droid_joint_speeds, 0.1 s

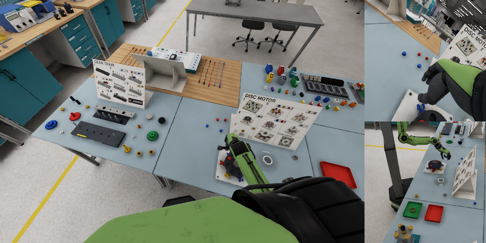R joints -12 23 94 -47 38, 415 -339 81, 3 -1 -100, 90 -44 3, 35, tips 15 22 124, 24 72 126, 6 72 126, -10 40 66. Torso joints 914. Base. Head -10 56. Camera 120 -13 856, 55 -10 -83, -18 -98 0

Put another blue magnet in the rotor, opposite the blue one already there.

[0.58, -0.14, -0.68, 0.04, -0.19, 0.63, 0.000, 0.000, 0.000, 0.000, 0.000, 0.000, 0.000, 0.000, 0.000, 0.000, 0.000, 0.000, 0.000, 0.000, 0.000, 0.00, 0.00, 0.00]
